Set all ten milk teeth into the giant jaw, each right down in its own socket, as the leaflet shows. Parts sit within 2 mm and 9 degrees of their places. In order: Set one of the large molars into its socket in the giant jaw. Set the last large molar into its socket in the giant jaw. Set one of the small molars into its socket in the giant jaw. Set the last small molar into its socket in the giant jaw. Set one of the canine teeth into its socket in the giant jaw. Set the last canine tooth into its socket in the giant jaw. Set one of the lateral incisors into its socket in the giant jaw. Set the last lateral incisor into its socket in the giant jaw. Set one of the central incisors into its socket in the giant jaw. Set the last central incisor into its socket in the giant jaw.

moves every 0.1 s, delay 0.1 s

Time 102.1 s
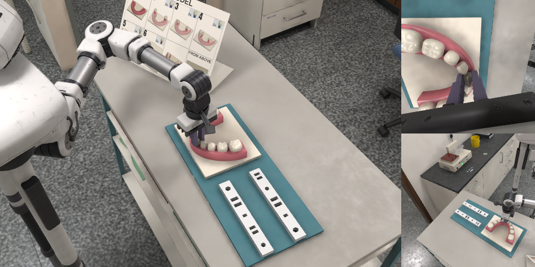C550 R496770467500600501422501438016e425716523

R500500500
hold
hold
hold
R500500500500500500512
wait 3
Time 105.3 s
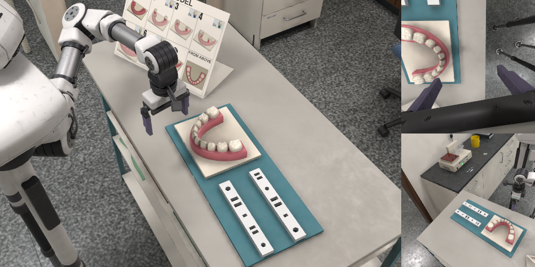C550 R475741460500600501422500438110e413701522

done
